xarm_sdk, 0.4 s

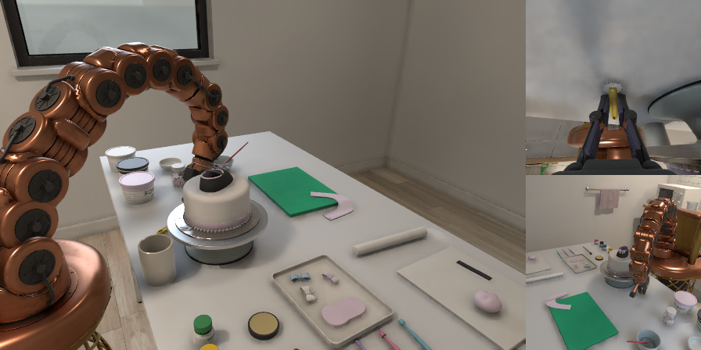R 432 228 19, -43 -22 -87, 45 -89 0, 13. Camera 199 -682 550, 42 81 -41, 89 -46 1
arm.set_servo_cartesian([432.0, 228.1, 19.0, 180.0, 29.2, 27.0])
arm.set_gripper_position(114)

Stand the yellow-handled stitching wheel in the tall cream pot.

arm.set_servo_cartesian([433.5, 229.1, 21.9, 179.9, 29.1, 26.9])
arm.set_gripper_position(0)
